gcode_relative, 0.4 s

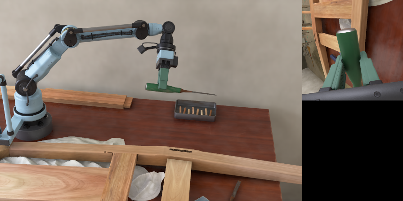R 505 -19 1049, -1 -66 -75, -19 74 -64, 30. Camera 628 -1559 1947, -9 85 -53, 99 12 2

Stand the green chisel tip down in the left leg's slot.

G91 G1 X14.8 Y-20.7 Z11.0 A-6.3 B7.9 C9.2 S0.0
